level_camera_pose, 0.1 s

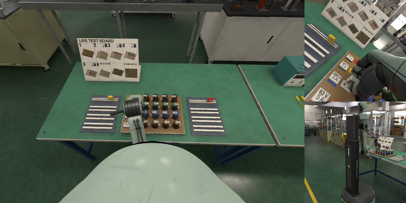R -104 693 415, 0 100 0, -4 0 100, 10, tips 20 40 148, 31 70 150, 9 69 150, -13 51 67. Base. Head 0 55. Camera 769, 0 82 57, 100 0 0
R474673354500600500496500600010t500500500i500500500m500500500r500500500 B500500500 E500500

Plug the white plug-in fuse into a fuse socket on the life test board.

R474675354500600499498501600000t503526490i498487495m499486493r500499501
